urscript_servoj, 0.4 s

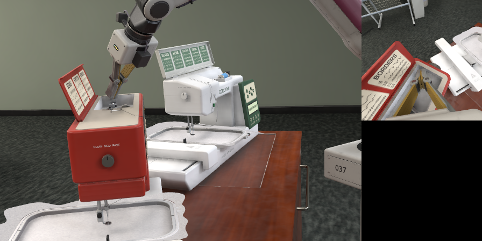R joints 21 33 78 -41 50 -105, 609 -371 307, 18 -61 -77, -96 -29 0, 0. Camera 998 704 467, -46 -86 -21, -87 49 -7
servoj([0.3581, 0.5769, 1.3612, -0.7237, 0.8790, -1.8368])
rq_move(255)

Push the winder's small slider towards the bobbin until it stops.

servoj([0.3528, 0.5845, 1.3747, -0.7376, 0.8671, -1.8128])
